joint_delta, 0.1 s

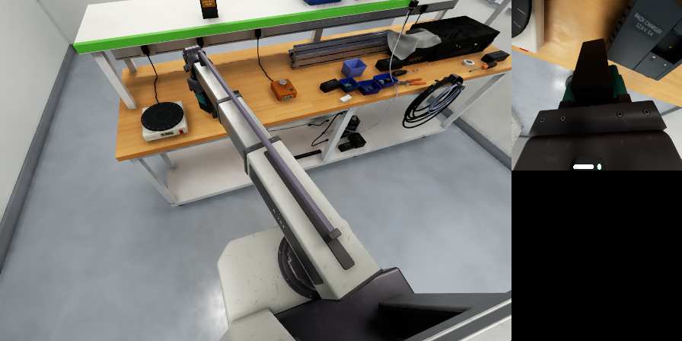R joints -11 178 211 0 -90 -25, 825 145 937, 0 0 -100, 58 -81 0, 38. Torso joints 650. Base. Camera 21 149 1517, 51 -16 -84, -30 -95 0

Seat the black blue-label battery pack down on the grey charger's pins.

R515504503499503400463 B500500500
